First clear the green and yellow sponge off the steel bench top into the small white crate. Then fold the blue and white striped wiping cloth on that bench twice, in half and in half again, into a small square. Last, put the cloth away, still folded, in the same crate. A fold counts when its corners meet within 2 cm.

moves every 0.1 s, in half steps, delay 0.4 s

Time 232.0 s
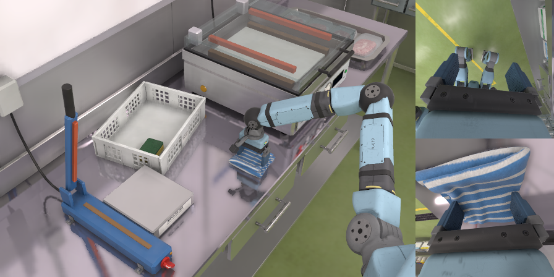C541 R542801568502600498420503559094e627713540 L491760359500600500485500599094e530757277

R512464503502500501484
R523468504503498502482
R525476505
R521486503
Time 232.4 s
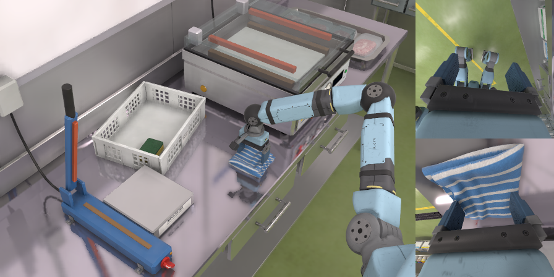C541 R542797568502600498420503559084e628712539 L491761359500600500485500599094e530757277

R512496503500500500500
R504498500
hold
R498500499
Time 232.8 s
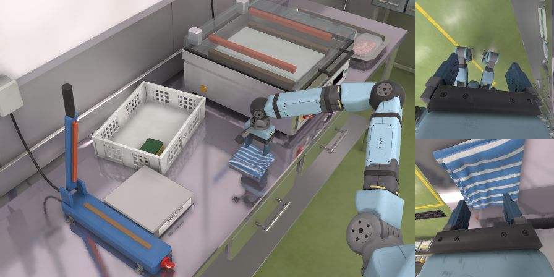C541 R546791569501600499419501559066e633709536 L491760359500600500485500599094e530757277

hold
hold
R501500498500508500500
R504502498500516500503
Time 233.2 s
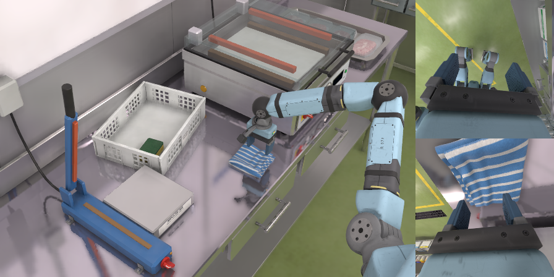C541 R548790569501600500419501559066e634708536 L491761359500600500485500599094e530757277

R505502496500526500500
R506504494500532500496
R506504494500534500500
R506504494500536500491
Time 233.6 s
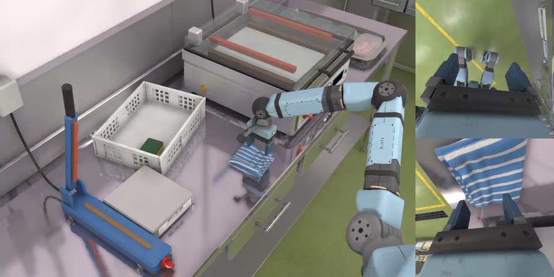C541 R548790568501600499422501562066e634708536 L491761359500600500485500599094e530757277

R507504492500536500500e496480488
R507504492500534500500
R507502492500534500500
R508504495500534500496
